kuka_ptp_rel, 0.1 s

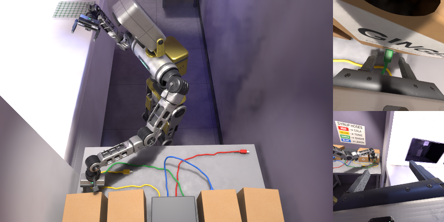R joints -5 42 66 124 -56 86 -47, 298 -349 417, 65 76 -7, 72 -58 37, 110. L joints 48 15 -11 55 3 -79 64, 645 354 66, 38 26 -89, 85 -47 23, 60. Torso joints 484. Base. Camera 492 794 1272, -30 -45 -84, -84 54 1

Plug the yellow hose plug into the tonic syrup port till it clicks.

L: PTP_REL {A1 -1.14, A2 0.30, A3 0.43, A4 4.87, A5 1.51, A6 -3.02, A7 -1.74}
